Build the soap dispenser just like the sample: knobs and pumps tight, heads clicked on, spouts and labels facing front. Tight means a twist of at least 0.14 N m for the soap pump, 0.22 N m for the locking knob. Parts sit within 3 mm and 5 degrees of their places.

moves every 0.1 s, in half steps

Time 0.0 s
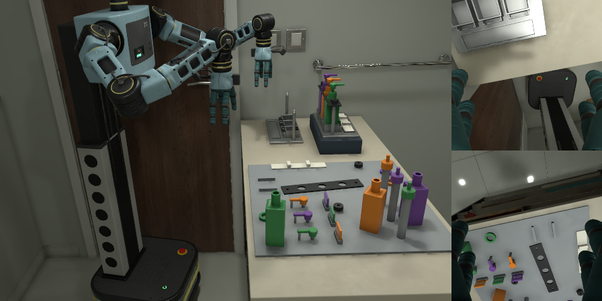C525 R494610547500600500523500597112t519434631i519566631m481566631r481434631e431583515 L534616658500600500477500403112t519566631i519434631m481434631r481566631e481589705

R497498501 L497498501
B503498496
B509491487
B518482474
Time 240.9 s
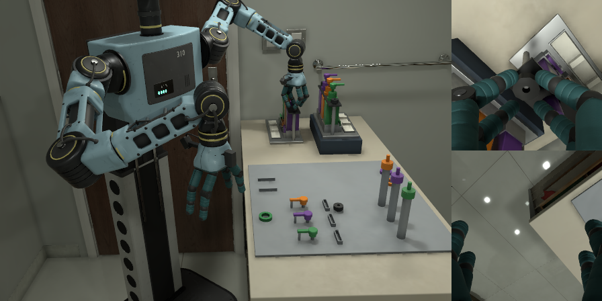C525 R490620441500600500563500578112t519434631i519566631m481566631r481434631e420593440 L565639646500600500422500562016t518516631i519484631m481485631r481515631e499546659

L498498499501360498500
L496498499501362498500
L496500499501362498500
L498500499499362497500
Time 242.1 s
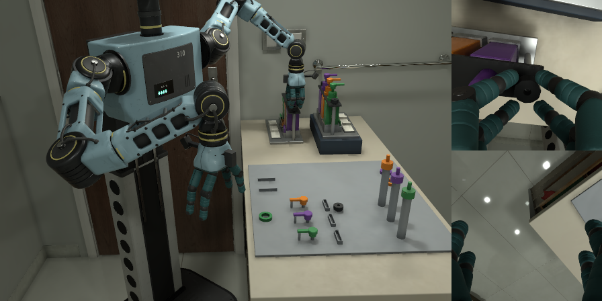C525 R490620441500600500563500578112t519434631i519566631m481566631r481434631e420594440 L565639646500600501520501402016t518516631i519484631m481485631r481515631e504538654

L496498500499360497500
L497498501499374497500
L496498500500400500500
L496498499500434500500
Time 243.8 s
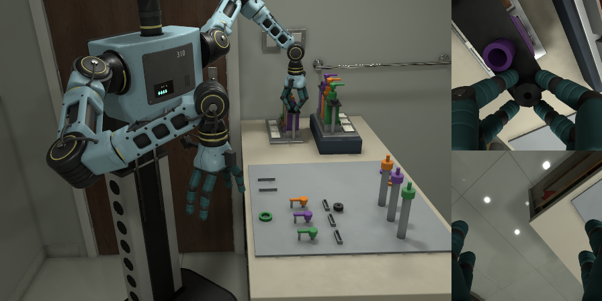C525 R490620441500600500563500578112t519434631i519566631m481566631r481434631e420594440 L564642646500600500584500446016t518516631i519484631m481485631r481515631e508535651

hold
Lt500495500i500506500m500505500r500495500
hold
Lt500495500m500505500r500495500
Lt500495500i500506500m500505500
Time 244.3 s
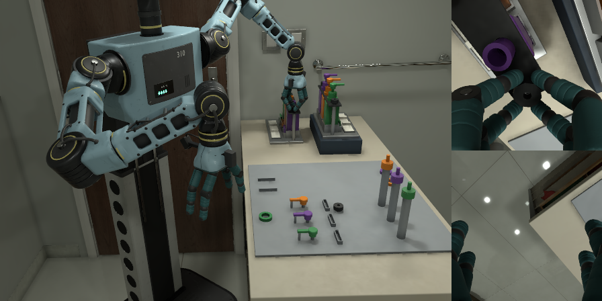C525 R490620441500600500563500578112t519434631i519566631m481566631r481434631e420594440 L564642646500600500584500446006t518512631i519489631m481488631r481512632e508535651

Lt500494500i500506500m500506500r500500499
Lt500494500i500501500m500506500
Lt500498499i500503499m500503499r500497499
Lt500495497i500508496m500507496r500491497
Lt500492496i500513494m500512494r500486495
Lt500492496i500513494m500513494
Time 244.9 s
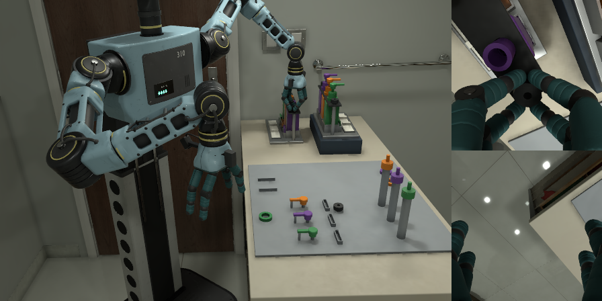C525 R490620441500600500563500578112t519434631i519566631m481566631r481434631e420594440 L564642646500600500584500446000t519508631i519492631m481492631r481510631e508535651

L498498499500504500500t500495498i500509496m500508496r500491497
L498498499500520500500
L498498499500540500500
L498500499500566500500
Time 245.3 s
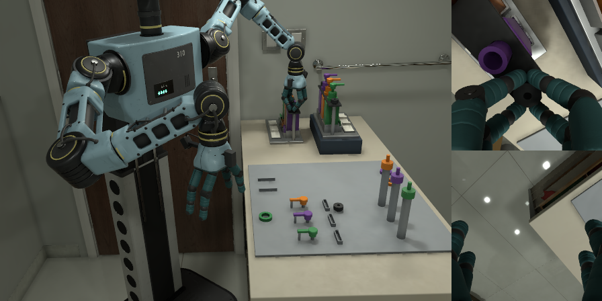C525 R490620441500600500563500578112t519434631i519566631m481566631r481434631e420594440 L564642646500600500576501435000t519507631i519492631m481492631r481510631e508536652

L498500499500588500500
L498500499498610499500
L498500499498626499500t499495498i500509496m500509496r500490496
L496500500498636499500i500511495r500489495
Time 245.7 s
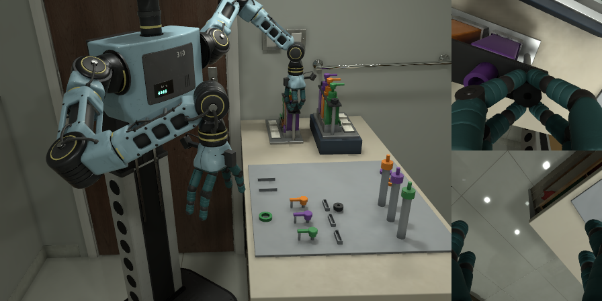C525 R490620441500600500563500578112t519434631i519566631m481566631r481434631e420594440 L564642646500600500522500402000t519507631i519492631m481492631r481510631e506538654

L496500499500640500500t499494497i500512494m500511495r500488495
L496500499500640500500
L496500500500640500500
L496500500498640499500
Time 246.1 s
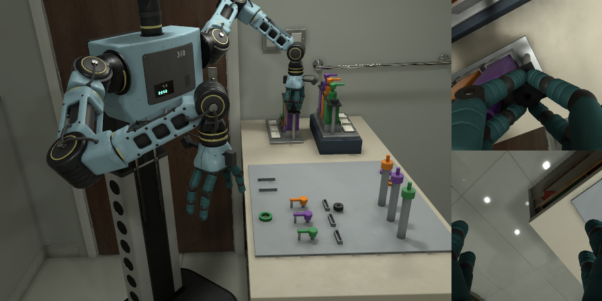C525 R490620441500600500563500578112t519434631i519566631m481566631r481434631e420594440 L565642646500600500444500417000t519507630i519493631m481492631r481510631e504541656

L496500500499642502500
L496498500499640502500
L496500500499640502500
L496500500498640499500
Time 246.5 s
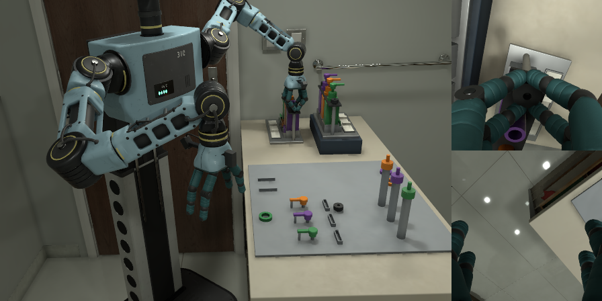C525 R490620441500600500563500578112t519434631i519566631m481566631r481434631e419594440 L565642646499600500401499485000t519506630i519492631m481492631r481509631e502544657

L496498500498640499500
L496500500500642500500
L497500501500642500500
L497500501500640500500
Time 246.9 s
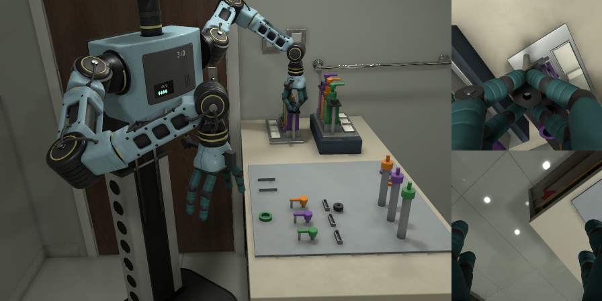C525 R490620441500600500563500578112t519434631i519566631m481566631r481434631e419594440 L564642646499600500422499563000t519506630i519492631m481492631r481509631e501546658

L497498501499640502500
L497500503499640502500
L497500501500640500500
L497500501500640500500
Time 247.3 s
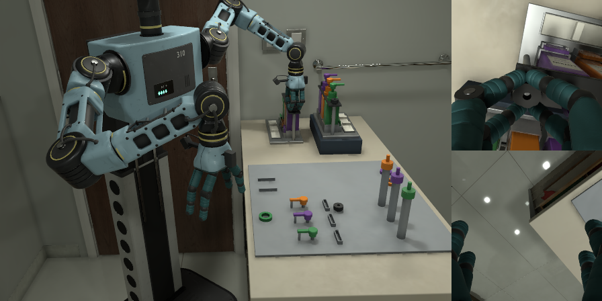C525 R490620441500600500563500578112t519434631i519566631m481566631r481434631e420594440 L564642646499600501492499600000t519506630i519492631m481492631r481509631e500548659

L497500501500642500500
L497500501500642500500
L497500501500640500500
L497500501500640500500
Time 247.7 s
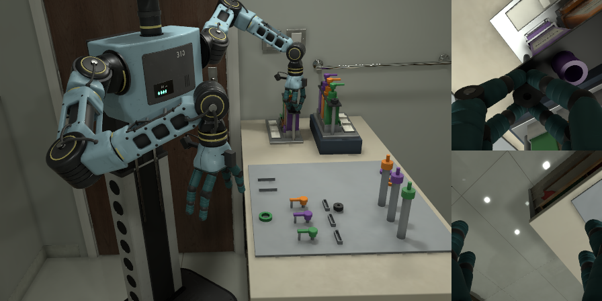C525 R490620441500600500563500578112t519434631i519566631m481566631r481434631e420594440 L564642646500600501568500573000t519506630i519492631m481493631r481509631e499549660

L497500501500636500500
L497500501500614500500
L497500501500586500500
L497500501500550500500
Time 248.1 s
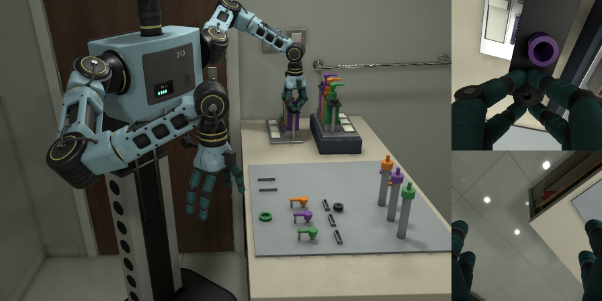C525 R490620441500600500563500578112t519434631i519566631m481566631r481434631e420594440 L564642646500600501597500523000t519506630i519492631m481493630r481509631e499550660

L497500501500524500500
Lt499495498i500510496m500509496r500490496
Li500511495m500510495r500489495
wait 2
Lt499496498i500510496m500509496r500491496
Lt499501499i500503498m500502498r500497498
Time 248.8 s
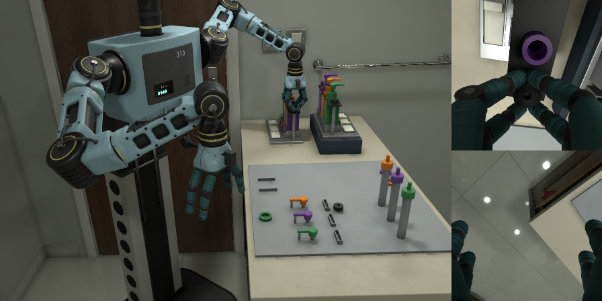C525 R490620441500600500563500578112t519434631i519566631m481566631r481434631e420594440 L564642646500600501599500513000t519507630i519492631m481493630r481510631e499550660

Lt499507501i500495500m500494501r500504500
Lt500508501i500492500m500492501r500506500
Lt500508501i500492500m500492501
L497498501t500506501i500493501m500493501r500505501
